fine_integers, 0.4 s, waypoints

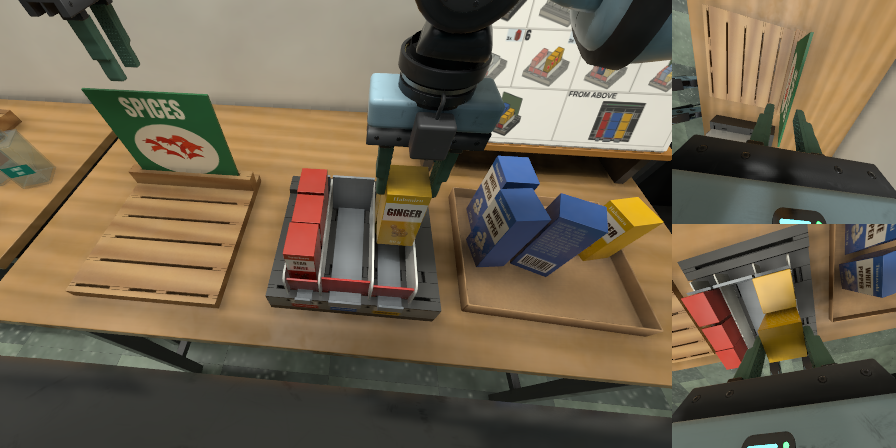R 440 -61 1027, 0 0 -100, -1 -100 0, 51. L 574 333 1089, 0 0 -100, 100 0 0, 28. Base. Camera 193 6 1281, 58 5 -81, 8 -100 0
44011,-6063,102714,31374,-162,50,5074,57374,33268,108949,22224,22174,20,2788,0,0,0

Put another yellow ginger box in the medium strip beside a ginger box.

43941,-6069,101647,31381,-167,47,4493,57372,33277,108950,22222,22174,20,2788,6,-20,-3
